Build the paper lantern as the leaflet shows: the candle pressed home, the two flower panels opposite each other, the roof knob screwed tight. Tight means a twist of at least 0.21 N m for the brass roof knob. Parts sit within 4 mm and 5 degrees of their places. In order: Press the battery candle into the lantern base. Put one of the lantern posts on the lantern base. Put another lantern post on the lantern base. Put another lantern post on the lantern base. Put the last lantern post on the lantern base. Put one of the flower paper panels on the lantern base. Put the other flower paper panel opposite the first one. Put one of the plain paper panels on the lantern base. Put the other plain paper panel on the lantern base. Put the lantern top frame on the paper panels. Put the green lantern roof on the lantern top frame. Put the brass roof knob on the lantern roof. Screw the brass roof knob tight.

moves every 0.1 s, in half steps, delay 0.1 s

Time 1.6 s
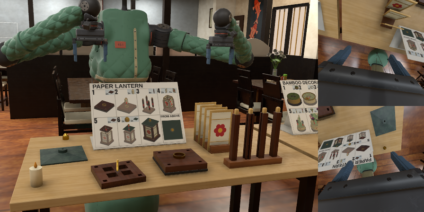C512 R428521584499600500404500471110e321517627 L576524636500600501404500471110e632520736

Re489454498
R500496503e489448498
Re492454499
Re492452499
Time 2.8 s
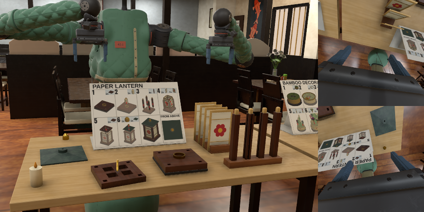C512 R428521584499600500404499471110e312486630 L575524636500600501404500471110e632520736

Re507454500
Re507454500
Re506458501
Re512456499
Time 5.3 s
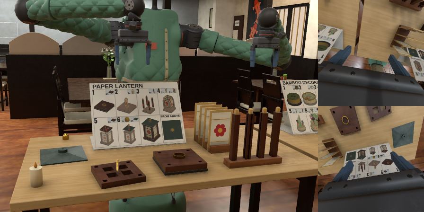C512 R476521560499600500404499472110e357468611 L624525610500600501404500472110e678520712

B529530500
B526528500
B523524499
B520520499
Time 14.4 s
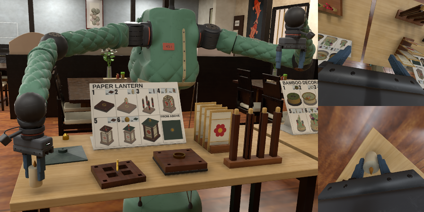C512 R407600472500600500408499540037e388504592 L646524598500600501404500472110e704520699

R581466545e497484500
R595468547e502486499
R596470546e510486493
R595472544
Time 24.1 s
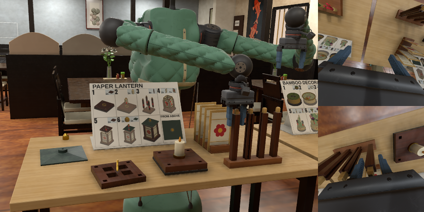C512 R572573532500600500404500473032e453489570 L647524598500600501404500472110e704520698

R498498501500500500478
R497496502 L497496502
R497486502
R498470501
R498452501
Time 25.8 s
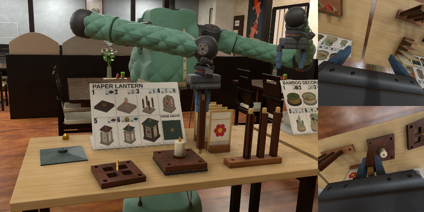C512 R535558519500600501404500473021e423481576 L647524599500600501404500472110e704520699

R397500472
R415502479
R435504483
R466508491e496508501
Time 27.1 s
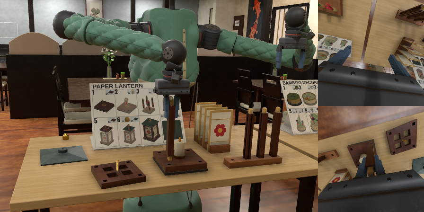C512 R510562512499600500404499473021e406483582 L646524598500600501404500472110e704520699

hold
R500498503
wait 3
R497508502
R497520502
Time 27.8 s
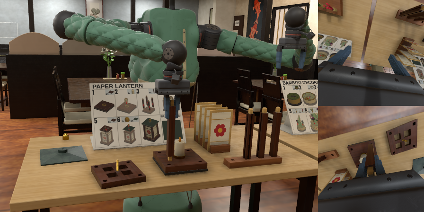C512 R511562512499600500404499473021e406483582 L646524598500600501404500472110e704520699

R498530504
R498530504
R497528502
R496522501
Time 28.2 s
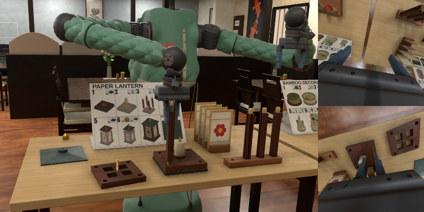C512 R510568512499600500404499473021e407486581 L646524598500600501404500472110e704520699

R498512501
hold
hold
R498502501502500499500
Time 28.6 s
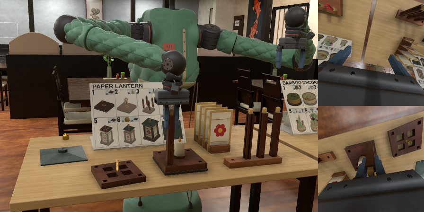C512 R510571512499600500404499473021e407487581 L646524599500600500404500472110e704520699

hold
hold
R497504502500500500521
hold
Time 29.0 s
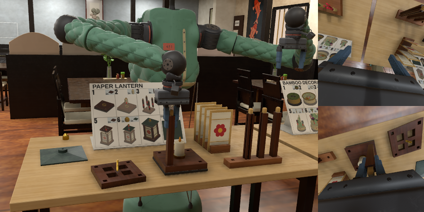C512 R510571512499600500404499473021e407487581 L646524598500600501404500472110e704520699

hold
R498502501
R498494501
R500482503
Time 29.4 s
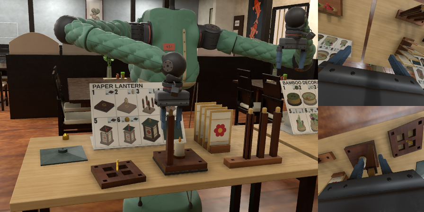C512 R510572512499600501404499473042e407488581 L647524598500600501404500472110e704520699

R498468504
R500442503
R498424501e512470496
R504416502
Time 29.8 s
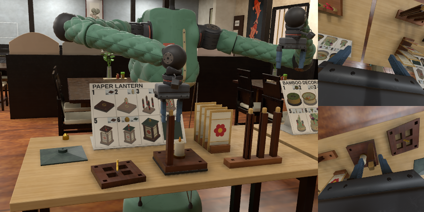C512 R510564512499600500404499473042e406485581 L646524598500600501404500472110e704520699

R511426504
R530448510
R549468516
R575482524
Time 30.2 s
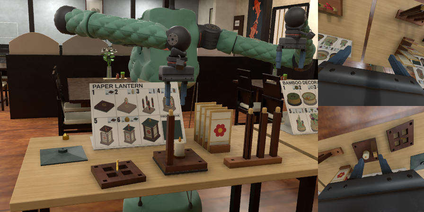C512 R515550513499600500404499473042e408479581 L646524599500600501404500472110e704520699

R594486530e579496472
R605490534e586498471
R602492537499500498500e587502473
R601492535e591504475
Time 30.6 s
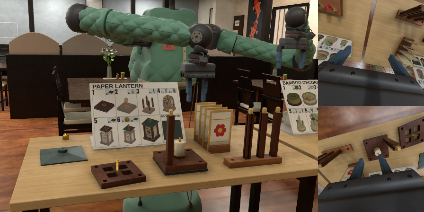C512 R535548519499600500404499473042e420477577 L647524598500600501404500472110e704520699

R599492533e595504477
R604492533
R604496533
R602500534
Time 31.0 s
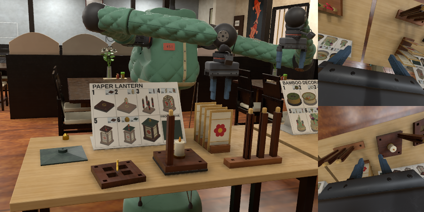C512 R557547526499600500404499473042e437475573 L647524598500600501404500472110e704520698

R599500533
R595510531e601514492
R587522530
R563526525
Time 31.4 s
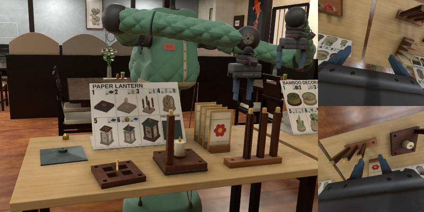C512 R578550532499600500404499473042e456476570 L647524598500600501404500472110e704520698

R540524517
R519516508
R504508505
R497502502
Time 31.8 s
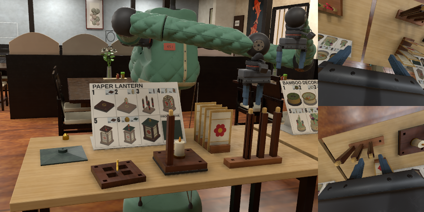C512 R587554535499600500404499473042e465479570 L647524598500600501404500472110e703520698

hold
hold
hold
R498508504
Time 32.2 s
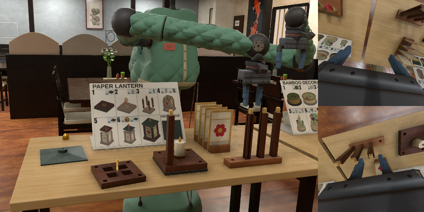C512 R587555535500600500404500473042e465480570 L647524599500600501404500472110e703520698

R498520504
R498540504
R498554504
R496562505
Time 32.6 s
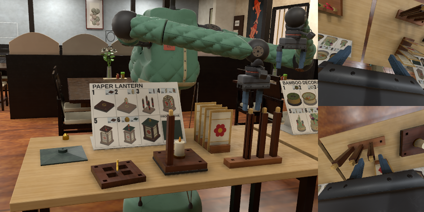C512 R587561536499600500404499473042e466482570 L647524599500600501404500472110e703520698

R495556504
R497540502
R497526502
R498510501
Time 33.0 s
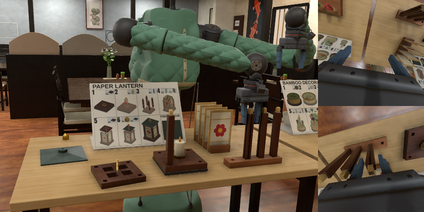C512 R586572536499600500404500473042e466489570 L647524598500600501404500472110e703520698

hold
hold
R497496502500498500460
R497496502500498500460
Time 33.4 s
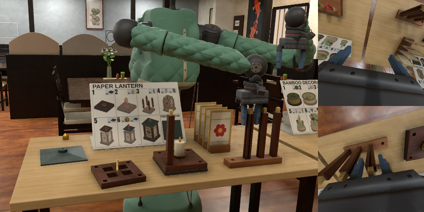C512 R586573536500600500404500473042e467490570 L647524599500600501404500472110e703520698

R497498502500500500463
hold
R498496501
R498484501
R498470501
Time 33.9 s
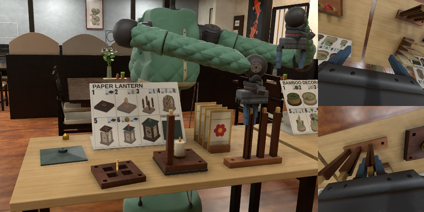C512 R586573536499600500404499473021e467490570 L647524598500600501404500472110e703520698

R500448503e511480502
R498438504e511474502
R483440508
R462456509
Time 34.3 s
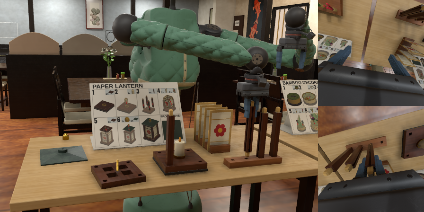C512 R587564536500600500404500473021e466484570 L647524598500600501404500472110e703520698

R429472515
R404480521
R387482526
R387480526
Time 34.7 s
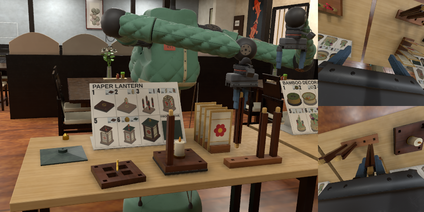C512 R574558539500600500404500473021e452480570 L647524598500600501404500472110e703520698

R387480526e409492515
R390482527e410490520
R392494525
R395514523
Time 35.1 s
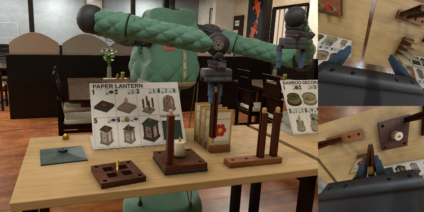C512 R550554544500600500404500473021e429477574 L647524599500600500404500472110e704520699

R414524519
R438526514
R466522508
R485516506
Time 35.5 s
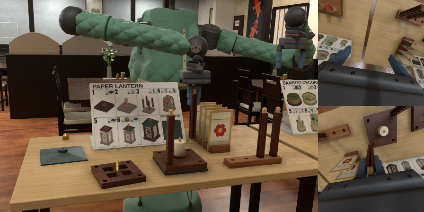C512 R533559548500600500404500473021e412479579 L646524599500600501404500472110e704520699

R495508504
R498504501
hold
hold
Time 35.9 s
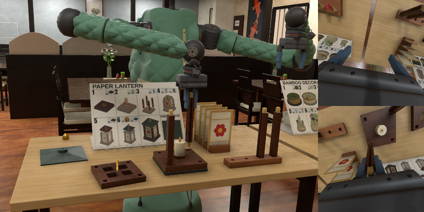C512 R531562549499600500404499473021e411481580 L647524598500600501404500472110e704520699

R496496501
hold
hold
hold
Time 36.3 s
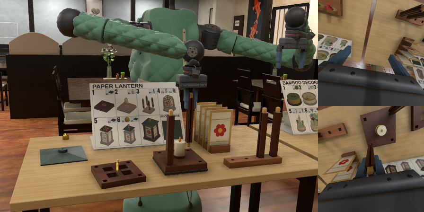C512 R531562549499600500404499473021e410481580 L647524598500600501404500472110e704520699

R498500504
R499504506
R499506506499500498500
R499508506
R498512504
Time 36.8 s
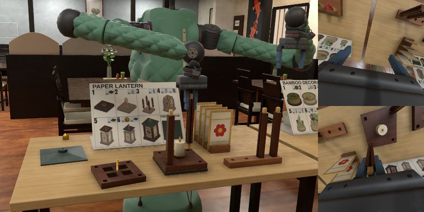C512 R531563549500600500404500473021e411482580 L647524598500600501404500472110e704520699

R498516504e515508494
R497522502
R497524502
R497528502
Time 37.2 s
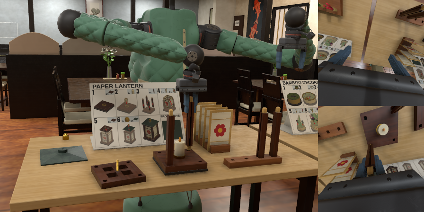C512 R531566550500600500404500473021e411482580 L647524599500600501404500472110e704520698

R497536502
R497536502
hold
hold
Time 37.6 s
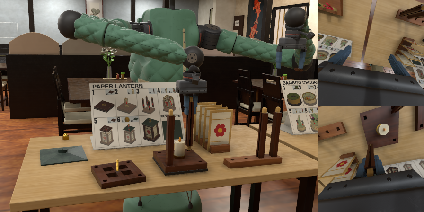C512 R531567550500600499404500473021e411483579 L647524599500600501404500472110e703521698

hold
R496516501
R496506501
R496490501
R497472502
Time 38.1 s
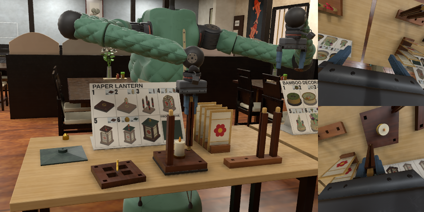C512 R531567549500600500404500473021e411484579 L647525598500600501404500472110e703521698

R496462505
R498466507
R496480505
hold
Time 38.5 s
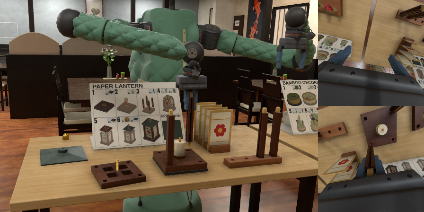C512 R531562550500600500404500473021e410481580 L647524598500600501404500472110e704520699

hold
hold
R498498501
hold
